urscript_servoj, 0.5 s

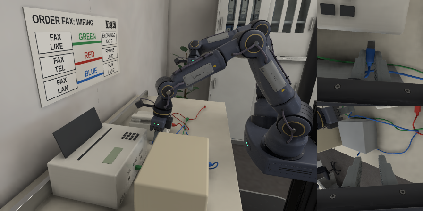R joints -51 35 -43 86 51 70 -5, 472 66 247, -1 71 -71, 1 -71 -71, 28. L joints -15 40 -42 80 11 54 -23, 557 339 83, 14 0 -99, 2 -100 0, 13. Torso joints 418. Base. Camera 373 1021 492, 24 -91 -34, -97 -26 2
servoj([-0.8944, 0.6098, -0.7435, 1.4926, 0.8946, 1.2149, -0.0911]) # right
rq_move(191) # right
servoj([-0.2615, 0.6913, -0.7368, 1.4002, 0.1928, 0.9452, -0.3948]) # left
rq_move(225) # left
set_torso([0.418])
set_base([0.000, 0.000, 0.0000])

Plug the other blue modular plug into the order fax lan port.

servoj([-0.1831, 0.7335, -0.7059, 1.3817, 0.2176, 0.9041, -0.4441]) # left
rq_move(255) # left
set_base([0.000, 0.000, 0.0002])
